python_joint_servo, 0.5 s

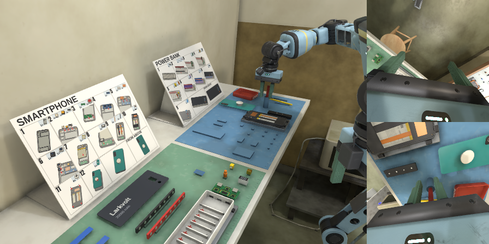R joints 71 86 -64 115 -98 79 -39, 372 -457 897, 0 0 -100, 93 -36 0, 30. L joints 124 93 -90 138 -80 100 -119, 290 389 1041, 0 0 -100, -25 97 0, 110. Torso joints 454. Base. Camera 530 855 1418, 16 -87 -46, -98 -17 0
right.servo_j([1.242, 1.493, -1.118, 2.012, -1.716, 1.377, -0.683])
right.gripper.move(0.030)
left.servo_j([2.164, 1.625, -1.569, 2.414, -1.402, 1.737, -2.081])
left.gripper.move(0.110)
torso.move(0.454)
base.move(0.000, 0.000, 0.000)

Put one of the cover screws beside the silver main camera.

right.servo_j([1.221, 1.544, -1.124, 1.988, -1.694, 1.334, -0.750])
